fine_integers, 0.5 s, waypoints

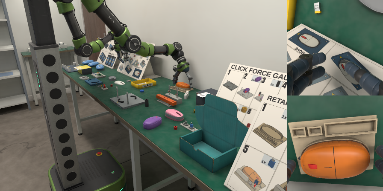R 662 -263 32, 0 0 -100, -17 98 0, 120, tips 0 -69 145, 12 68 147, -12 68 147. L 508 282 132, 13 -46 -88, -23 85 -48, 28, tips 0 23 145, 12 -22 146, -12 -22 146. Base. Camera -295 -1385 505, 47 81 -35, 85 -52 -5
66201,-26303,3210,2728,-31266,4,12024,0,-6916,14535,1151,6816,14665,-1152,6819,14664,50771,28217,13151,-3899,29495,-7537,2778,0,2286,14496,1152,-2201,14643,-1152,-2202,14643,0,0,0

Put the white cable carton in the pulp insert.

63528,-29757,7940,4966,-30988,22,11949,0,-6909,14541,1152,6728,14676,-1152,6731,14675,50769,28203,13156,-3903,29501,-7540,2792,0,2309,14503,1151,-2234,14652,-1151,-2234,14652,11,8,3
